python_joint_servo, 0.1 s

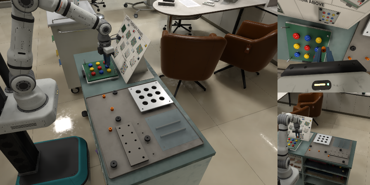R joints -15 15 112 -1 54 -9, 503 117 111, 0 -1 -100, 41 -91 1, 15. Torso joints 455. Base. Camera 452 -918 781, 18 73 -66, 97 -22 1
arm.servo_j([-0.260, 0.255, 1.948, -0.009, 0.939, -0.156])
arm.gripper.move(0.015)
torso.move(0.455)
base.move(0.000, 0.000, 0.000)

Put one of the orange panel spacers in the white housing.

arm.servo_j([-0.366, 0.303, 1.882, -0.001, 0.954, -0.089])
arm.gripper.move(0.000)
